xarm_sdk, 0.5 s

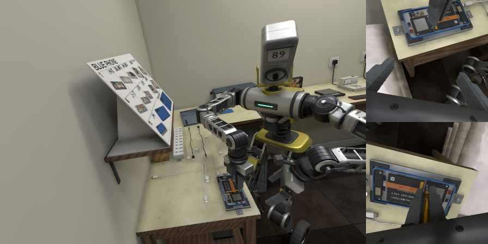R 453 82 59, 1 0 -100, 17 99 0, 9. L 406 189 68, 25 -56 -79, -92 -40 0, 107. Base. Camera 899 425 612, -51 -75 -41, -77 62 -17
right.set_servo_cartesian([453.1, 82.3, 58.9, -180.0, 0.3, 170.1])
right.set_gripper_position(71)
left.set_servo_cartesian([406.0, 189.2, 67.6, -179.7, -38.0, -66.7])
left.set_gripper_position(830)
base.move(0.0, 0.0, 0.0)

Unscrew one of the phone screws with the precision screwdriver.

right.set_servo_cartesian([452.3, 81.6, 54.9, -180.1, 0.0, 187.6])
right.set_gripper_position(35)
left.set_servo_cartesian([406.5, 189.3, 67.3, -179.8, -38.0, -66.7])
base.move(-0.1, 0.0, 0.0)
